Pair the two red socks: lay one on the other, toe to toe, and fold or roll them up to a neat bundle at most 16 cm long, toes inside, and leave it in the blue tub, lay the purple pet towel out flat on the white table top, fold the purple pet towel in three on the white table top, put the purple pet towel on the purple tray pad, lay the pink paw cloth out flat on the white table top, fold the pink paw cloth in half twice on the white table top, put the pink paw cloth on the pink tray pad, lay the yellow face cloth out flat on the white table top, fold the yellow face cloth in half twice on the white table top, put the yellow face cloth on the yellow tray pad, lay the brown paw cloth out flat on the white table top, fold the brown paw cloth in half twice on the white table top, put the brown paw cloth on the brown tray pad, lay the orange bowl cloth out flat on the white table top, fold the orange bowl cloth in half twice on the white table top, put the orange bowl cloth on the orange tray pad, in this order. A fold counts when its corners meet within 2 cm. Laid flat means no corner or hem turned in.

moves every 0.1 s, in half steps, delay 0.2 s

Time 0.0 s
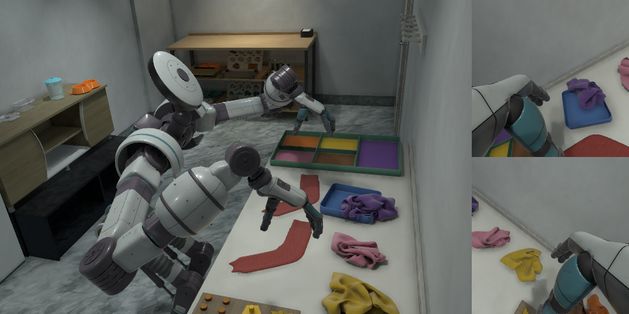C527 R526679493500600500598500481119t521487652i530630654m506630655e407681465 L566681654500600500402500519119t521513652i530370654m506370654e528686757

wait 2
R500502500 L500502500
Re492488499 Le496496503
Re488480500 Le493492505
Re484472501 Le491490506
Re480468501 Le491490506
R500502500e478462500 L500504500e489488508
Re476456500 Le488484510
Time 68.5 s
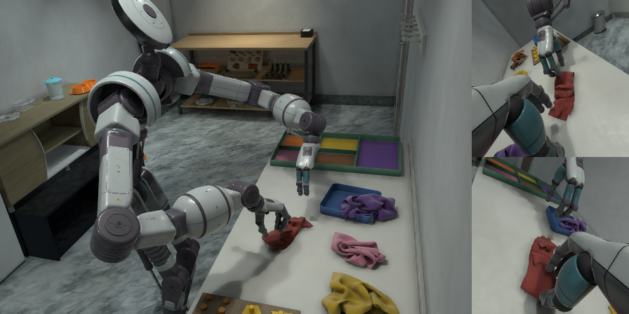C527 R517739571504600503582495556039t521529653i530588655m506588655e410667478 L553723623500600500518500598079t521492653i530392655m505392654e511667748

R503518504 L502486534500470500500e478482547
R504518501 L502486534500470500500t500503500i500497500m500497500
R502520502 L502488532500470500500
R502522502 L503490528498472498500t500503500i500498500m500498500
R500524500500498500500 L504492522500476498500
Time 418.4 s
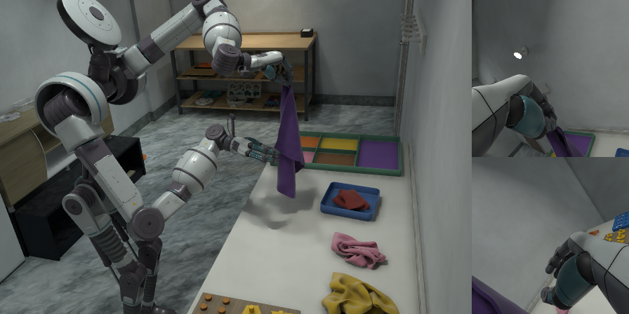C527 R524679607595529492498480402029t521533653i530583655m506583655e405718561 L539618629552582524426558466000t524443651i530433653m506436655e469558716

hold
hold
hold
hold
hold
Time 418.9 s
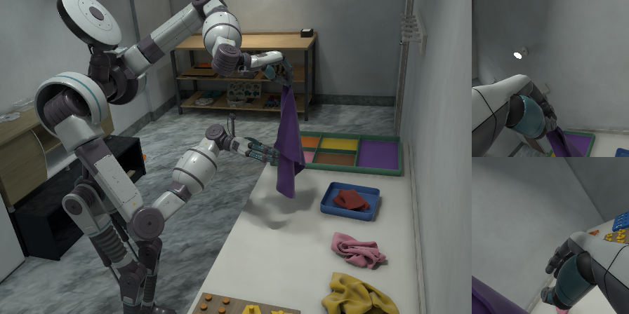C527 R524679607595529492498480402029t521533653i530583655m506583655e405718561 L539618629552582524426558466000t524443651i530433653m506436655e469558716

hold
hold
hold
hold
hold
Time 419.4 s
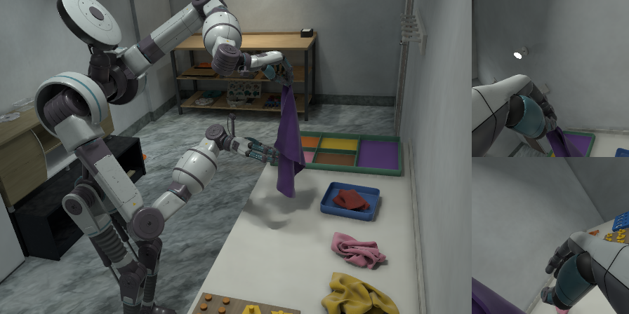C527 R524679607595529492498480402029t521533653i530583655m506583655e405718561 L539618629552582524426558466000t524443651i530433653m506436655e469558716

hold
hold
hold
hold
hold
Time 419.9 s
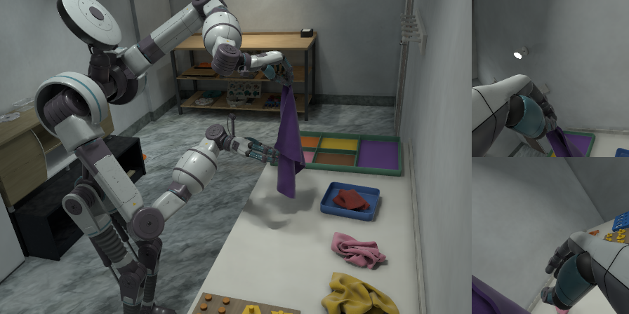C527 R524679607595529492498480402029t521533653i530583655m506583655e405718561 L539618629552582524426558466000t524443651i530433653m506436655e469558716

hold
hold
hold
hold
hold
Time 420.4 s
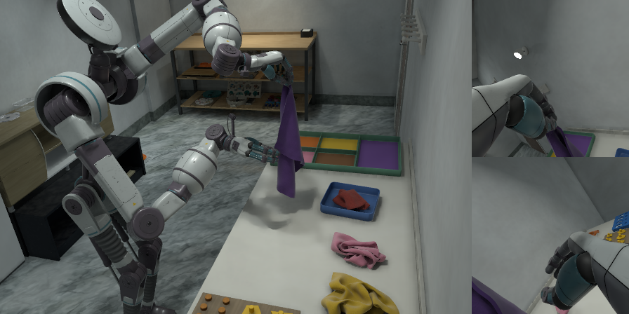C527 R524679607595529492498480402029t521533653i530583655m506583655e405718561 L539618629552582524426558466000t524443651i530433653m506436655e469558716

hold
hold
hold
hold
hold
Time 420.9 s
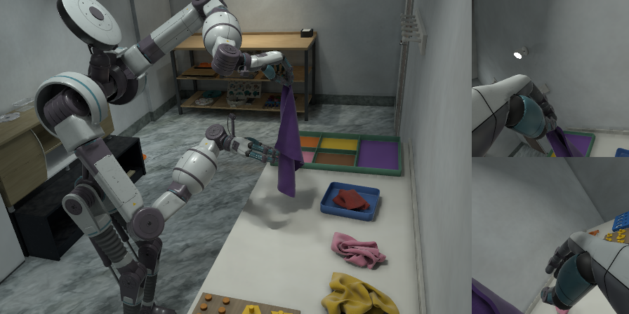C527 R524679607595529492498480402029t521533653i530583655m506583655e405718561 L539618629552582524426558466000t524443651i530433653m506436655e469558716

hold
hold
hold
hold
hold
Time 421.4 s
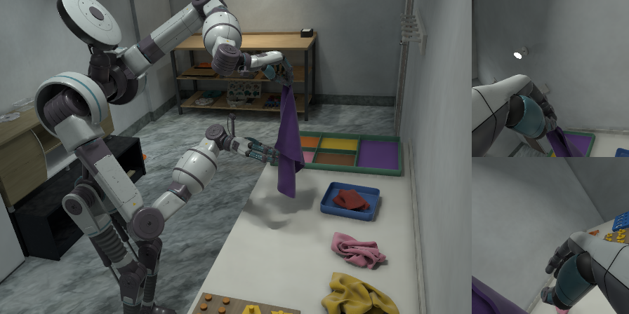C527 R524679607595529492498480402029t521533653i530583655m506583655e405718561 L539618629552582524426558466000t524443651i530433653m506436655e469558716

hold
hold
hold
hold
hold
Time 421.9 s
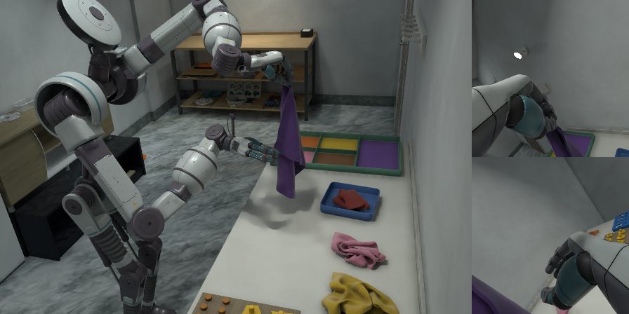C527 R524679607595529492498480402029t521533653i530583655m506583655e405718561 L539618629552582524426558466000t524443651i530433653m506436655e469558716

hold
hold
hold
hold
hold
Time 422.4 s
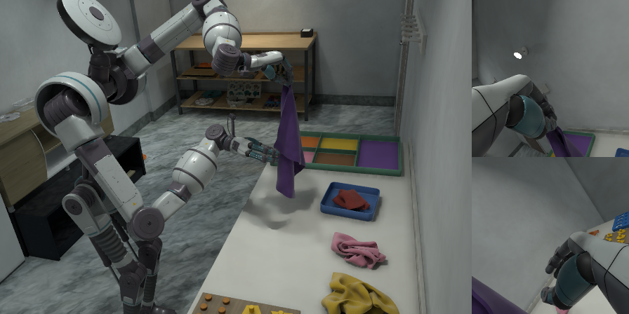C527 R524679607595529492498480402029t521533653i530583655m506583655e405718561 L539618629552582524426558466000t524443651i530433653m506436655e469558716

hold
hold
R494500501502502500500 L502498500500498500500
R489500504 L504498497500494498500
R483500509504502499500 L503498495502492498500
R481498509504502497500t500499500i500501500m500501500e497504507 L505498495502492498500
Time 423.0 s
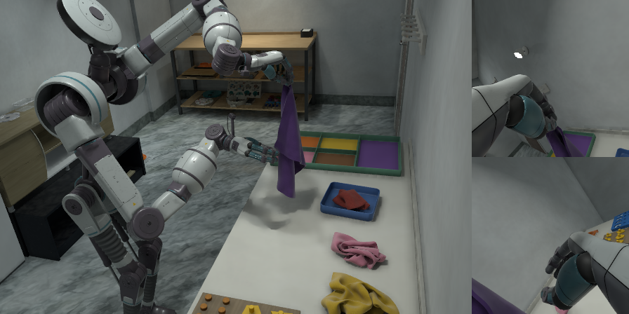C527 R522679607595529491497481402029t521533653i530583655m506583655e404719562 L539617629552582525427558465000t524443651i530433653m506436655e469558715

R480498512504502497500 L507496495502490498500
R478498512504502499500t500498500 L507496495502488498500
R478498516504504499500i500501500m500501500 L507496493502488498500e498490464
R482498513504504499500i500501500 L507496495502488498500e493482461
R486500515504502499500i500501500m500501500 L509494494502488498500e491480461
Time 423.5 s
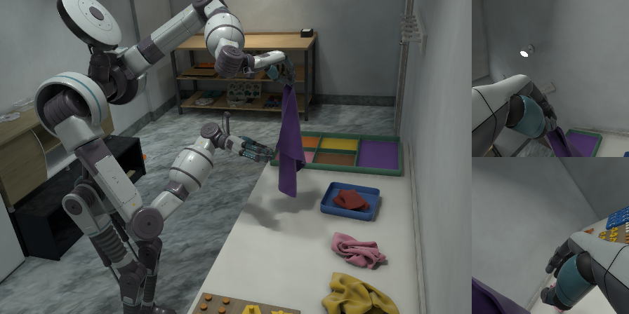C527 R517678610595528490494484401032t521532653i530584655m506584655e403720565 L541617628551580531431560459000t524443651i530433653m506436655e470557708

R486502515504502499500t500499500i500501500m500501500e502508514 L509500492502488500500e493488461
R490500514504504499500i500501500 L509496492502488498500
R494500513504504499500m500501500 L509496494502488498500
R498496513504502497500t500499500i500501500m500501500 L509492494502488498500
R498500514504502497500 L509494494502488498500
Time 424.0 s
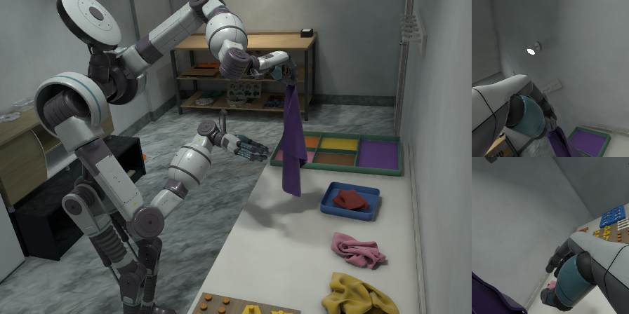C527 R514678614595528488491488401034t521531653i530585655m506585655e403722569 L543616627549579537437561452000t524443651i530433653m506436655e468555698

R498500514506504499500t500499500i500501500m500501500 L511496492502486498500
R502500514506504499500 L510496490502486498500
R506500513504502499500t501499500i500501500 L513498492502486498500e499504462
R507502515504502499500m500501500 L513498492504486497500
R507500515506504497500t500499500i500501500 L511494492504486497500
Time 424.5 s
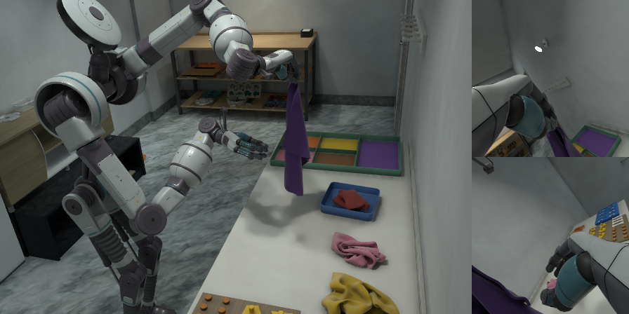C527 R514678617595527487489492401036t521530653i530586655m506586655e404722574 L545615625545578543444563446000t524443651i530433653m506436655e469557692

R509500517506504497500t500499500 L509496492502486498500e497504462
R513500518506502499500t500499500i500501500e514496522 L511494494502486498500e491498457
R513500518506502499500t500499500m500501500 L511494494502486498500e488494451
R515500516504504499500t500499500 L511492492502486498500e486492454
R515504516504504499500 L511498492502488498500e488498455
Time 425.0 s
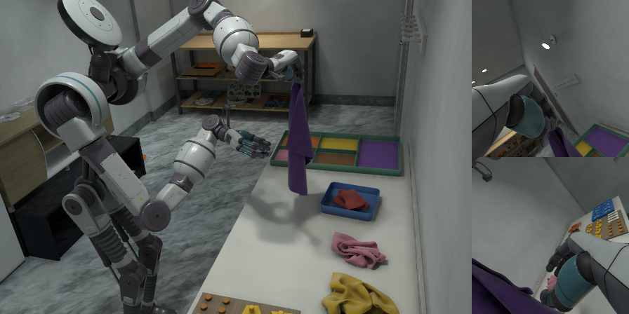C527 R517678622596526486486498401038t521529653i530587655m506587655e407722581 L548613624540576551453565440000t524443651i530433653m506436655e468557679

R512504512 L509498492502490500500
R510498510504500497500 L508494497502492498500e492498475
R505498505502500500500
hold
R500500500
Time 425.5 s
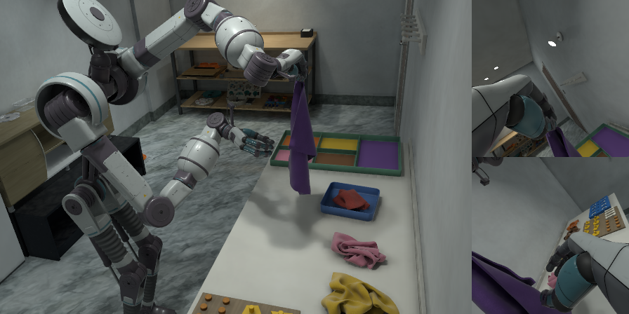C527 R520678625595525485484500401039t521528653i530588655m506588655e409721586 L550612623537575555459566437000t524443651i530433653m506436655e465557671

hold
hold
hold
hold
L500500500
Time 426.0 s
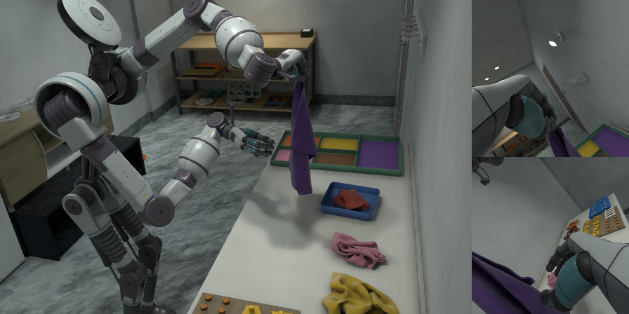C527 R520678625595526485484500401039t521528653i530588655m506588655e409721586 L550613623537575555459566437000t524443651i530433653m506436655e465557671

hold
hold
hold
hold
hold
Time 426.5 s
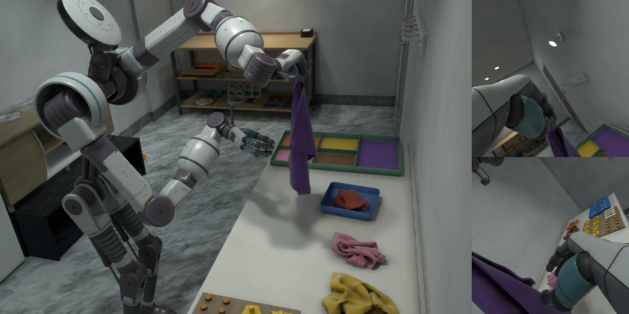C527 R520678625595526485484500401039t521528653i530588655m506588655e409721586 L550613623537575555459566437000t524443651i530433653m506436655e466557671

hold
hold
hold
hold
hold
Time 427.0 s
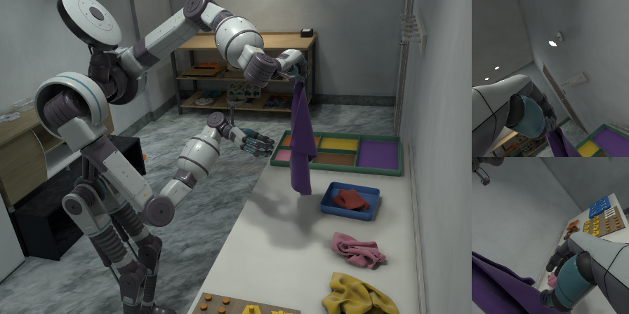C527 R520678625595526485484500401039t521528653i530588655m506588655e409721586 L550613623537575555459566437000t524443651i530433653m506436655e466557671

hold
hold
hold
hold
hold
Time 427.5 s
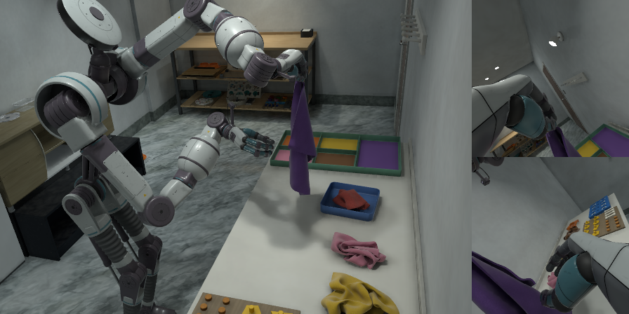C527 R520678625595526485484500401039t521528653i530588655m506588655e409721586 L550613623537575555459566437000t524443651i530433653m506436655e466557671

hold
hold
hold
hold
hold
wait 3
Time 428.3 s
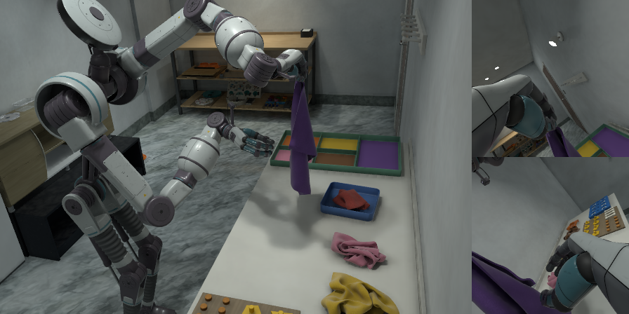C527 R520678625595526485484500401039t521528653i530588655m506588655e409721586 L550613623537575555459566437000t524443651i530433653m506436655e466557671

hold
hold
hold
hold
hold
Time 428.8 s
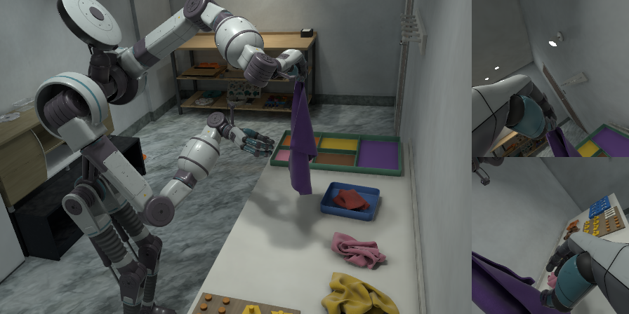C527 R520678625595526485484500401039t521528653i530588655m506588655e409721586 L550613623537575555459566437000t524443651i530433653m506436655e466557671

hold
R507500493m500499499
R514498485t500502500i500498499m500498499
R523498478t500503500i500497500
R526498473t501508499i500494499m500497500
R529496471t500502500i500498500e511490480
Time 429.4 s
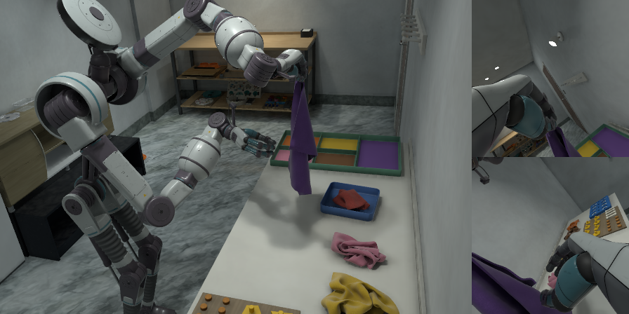C527 R523678622595526484484500401036t521530653i530586654m506587654e410721585 L550613623537575555459566437000t524443651i530433653m506436655e466557671

R527496471t500505499i500497499
R524498476t500510498i500493499m500497499
R517498481t500499500i500501500m500501500
R508498490t500503500i500498500m500498500 L500500500
R504498497t500494502i500504501m500500501
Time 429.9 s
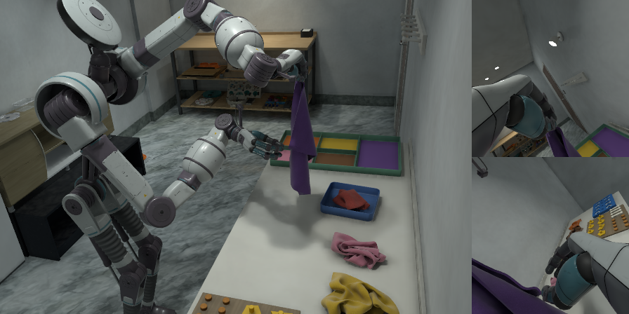C527 R529677615595526484484500401022t522539652i530579654m506583654e412719581 L550613623537575555459566437000t524443651i530433653m506436655e466557671

hold
hold
hold
hold
hold
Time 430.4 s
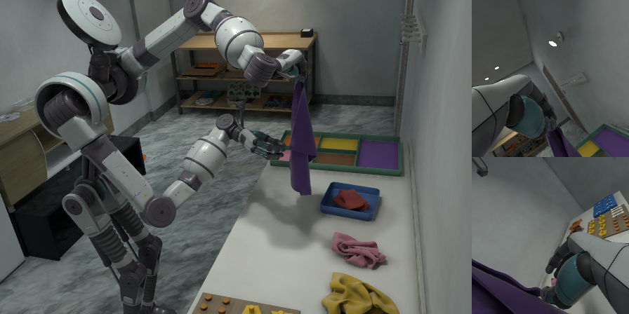C527 R530677615595526484484500401029t522534654i530583654m506583655e412719581 L550613623537575555459566437000t524443651i530433653m506436655e466557671

hold
hold
hold
hold
hold
hold
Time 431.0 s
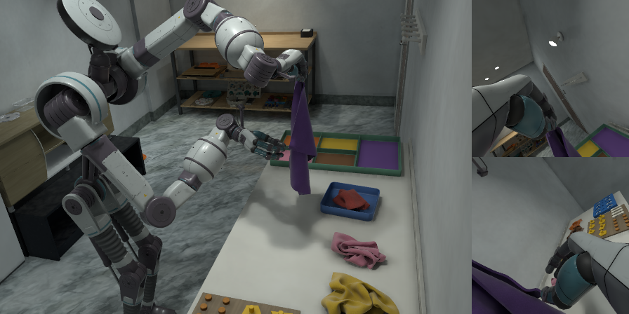C527 R530677615595526485484500401029t522534654i530583654m506583655e412719581 L550613623537575555459566437000t524443651i530433653m506436655e466557671

hold
hold
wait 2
R504500501
R509498505
R517498505
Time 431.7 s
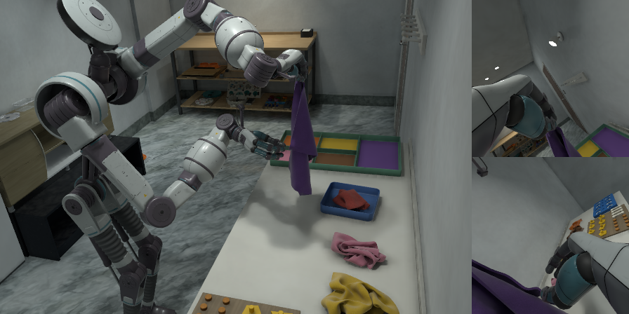C527 R530677615595526485484500401029t522534654i530583654m506583655e413719581 L550613623537575555459566437000t524443651i530433653m506436655e466557671

R521498504
R522498500e516490501
R522498498
R518498497
R512498498
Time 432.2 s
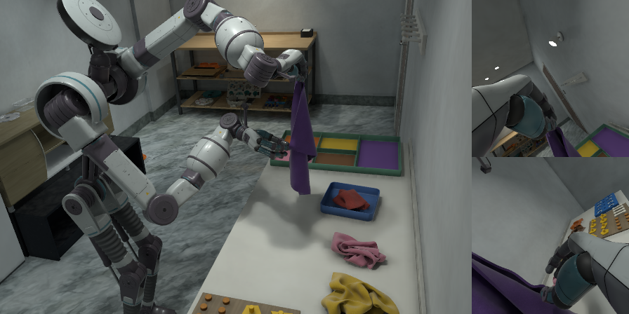C527 R535677616595526484484500401029t522534654i530583654m506583655e416716582 L550613623537575555459566437000t524443651i530433653m506436655e466558671

R506500497
hold
R500500500
hold
hold
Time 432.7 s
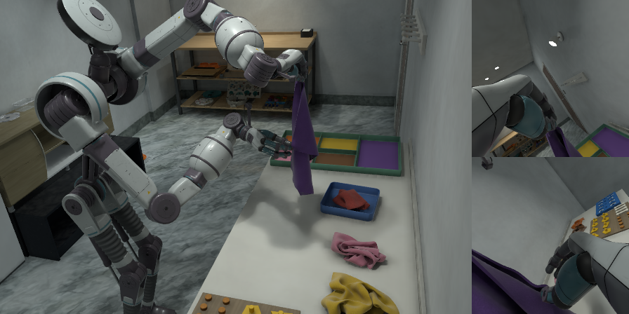C527 R537677615595526484484500401029t522534654i530583654m506583655e417716583 L550613623537575555459566437000t524443651i530433653m506436655e466557671

hold
hold
hold
hold
hold
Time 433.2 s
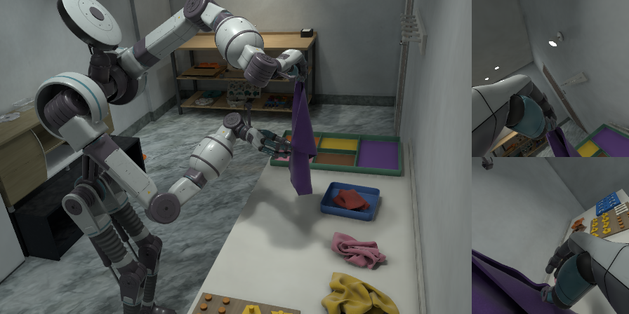C527 R537677615595526485484500401029t522534654i530583654m506583655e417716583 L550613623537575555459566437000t524443651i530433653m506436655e466557671

hold
hold
hold
hold
hold
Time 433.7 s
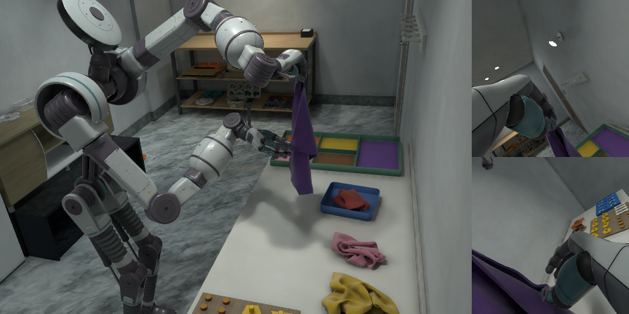C527 R537677615595526485484500401029t522534654i530583654m506583655e417716583 L550613623537575555459566437000t524443651i530433653m506436655e466557671

hold
hold
hold
hold
hold
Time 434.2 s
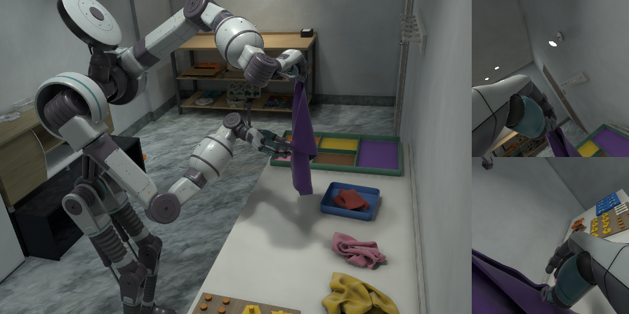C527 R537677615595526485484500401029t522534654i530583654m506583655e417716583 L550613623537575555459566437000t524443651i530433653m506436655e466557671

hold
R502500500
R506502497i500499500m500499500
R510502496
R513502496t500501500m500499500
R513500496m500499500
R511500496
R510502496i500499500
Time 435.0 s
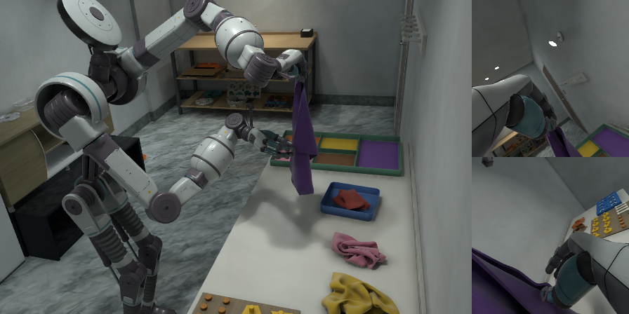C527 R540677614595526484484500401028t522534654i530582654m506582655e418715583 L550613623537575555459566437000t524443651i530433653m506436655e466557671

R508502497
hold
hold
hold
hold
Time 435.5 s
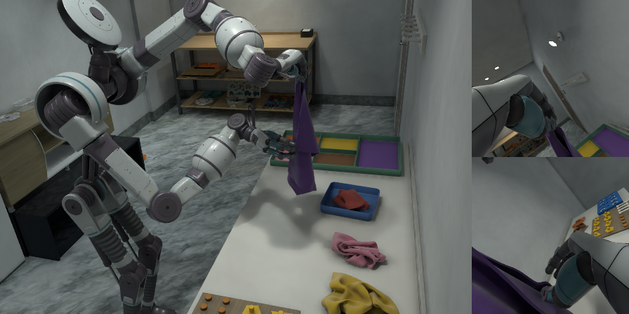C527 R541677614595526484484500401027t522534654i530581654m506582655e418715583 L550613623537575555459566437000t524443651i530433653m506436655e466557671

hold
hold
hold
hold
hold
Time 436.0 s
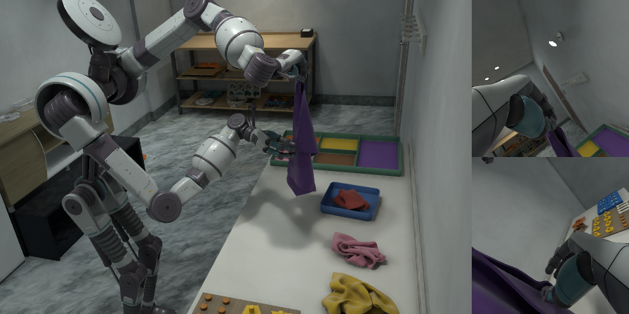C527 R541677614595526485484500401027t522534654i530581654m506582655e418715583 L550613623537575555459566437000t524443651i530433653m506436655e466557671

hold
hold
hold
hold
hold
